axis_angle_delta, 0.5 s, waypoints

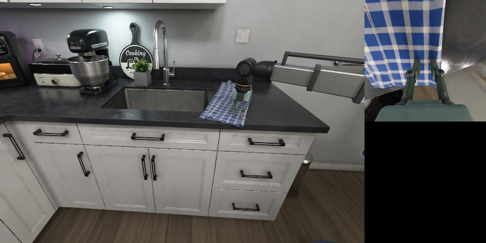R 415 571 931, 4 -1 -100, -39 -92 0, 24. Base. Camera -341 803 1314, 87 5 -50, 6 -100 1

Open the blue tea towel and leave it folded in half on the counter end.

position: -0.6 -4.9 -0.2; rotation: 0.02 0.00 1.00 6.4; gripper: 2.4
base: 0.0 0.0 0.0
